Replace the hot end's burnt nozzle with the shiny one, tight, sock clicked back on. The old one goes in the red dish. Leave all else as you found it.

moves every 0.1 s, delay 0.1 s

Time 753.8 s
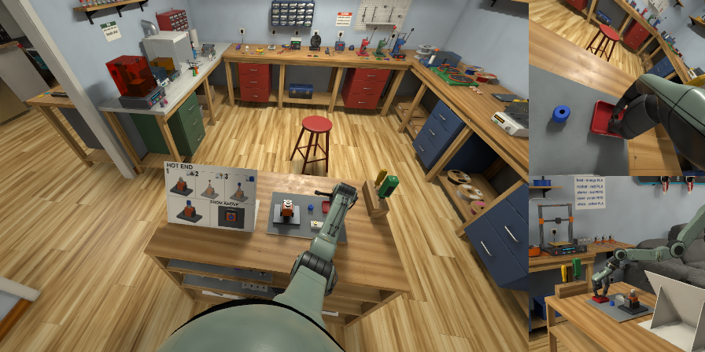C546 R582706402499600497543503590006t520540648i522574650m508554575r487552568e530646298

Rt499497500i499502500m500499506r500498505
Rt499497500i499501500m500499505r500499506
Rt500494501i499504500m500500507r500499506
Rt500495501i499504500m500500503r500499506
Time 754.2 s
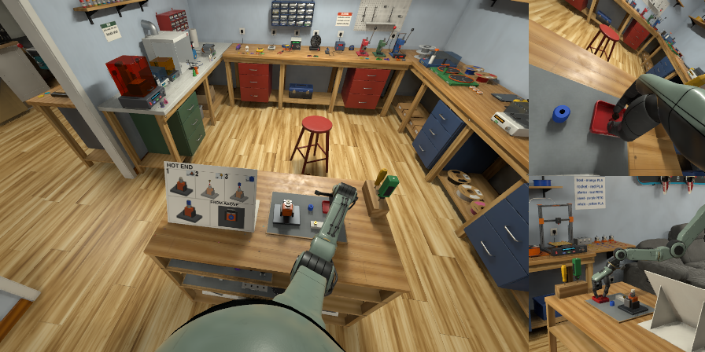C546 R582706402499600497543503590011t520535648i521578650m508553580r487550573e530646298

Ri499504500m500497506r500498505
Rt500498500m500499506r500499504
Rm500500506
Rm500501502
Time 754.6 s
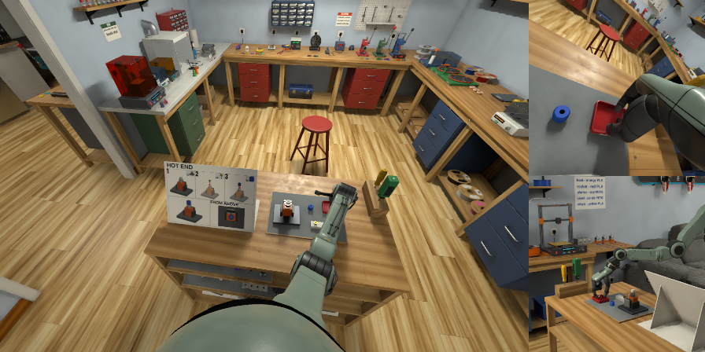C546 R582706402499600497543503590017t520531649i520582650m508551587r487549579e530646298

Rt500498500m500501502r500500501
hold
hold
hold
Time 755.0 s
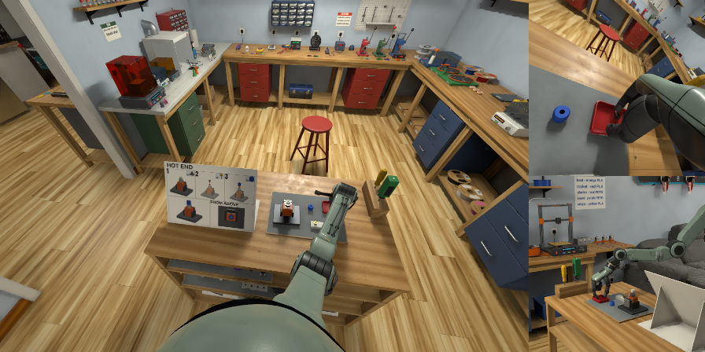C546 R582706402499600497543503590019t520530649i520582650m508553590r487549580e530646298

R500496500
R500492500
R500488500
R499486499t500501500
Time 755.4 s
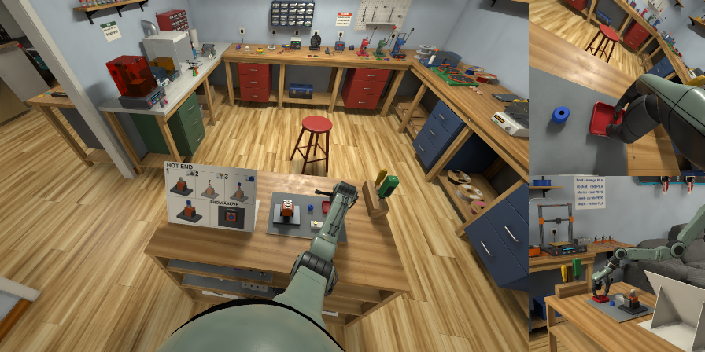C546 R582703402499600497544503590019t520530649i520582650m508553590r487549580e530646297

R497487496500498500500
R494490493500495500500
R490490490500492500500
R486489487500489500500
